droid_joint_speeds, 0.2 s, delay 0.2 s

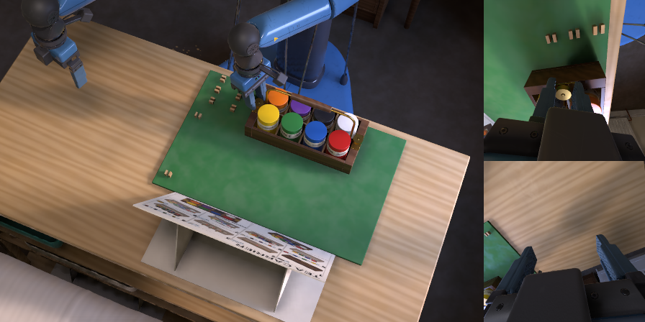R joints 9 31 79 0 -109 2, 602 -302 234, 0 0 -100, -20 -98 0, 94. L joints -30 -3 97 -10 -97 -76, 382 83 80, 4 17 -98, -96 27 0, 28. Torso joints 815. Base. Camera 1191 489 1614, -38 -21 -90, -48 88 0

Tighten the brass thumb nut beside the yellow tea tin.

[0.00, 0.00, 0.00, 0.00, 0.00, 0.00, 0.00, -0.10, 0.05, 0.36, 0.07, -0.41, 0.28, 0.71, 0.000, 0.000, 0.000, 0.00]
